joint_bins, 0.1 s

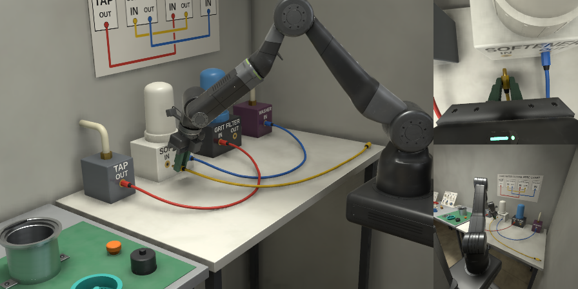R joints -38 53 75 -19 37 48, 632 315 58, 34 2 -94, 7 -100 0, 17. Torso joints 480. Camera -518 1388 640, 65 -70 -31, -74 -67 -3

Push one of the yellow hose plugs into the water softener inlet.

130 128 127 131 128 126 1 128
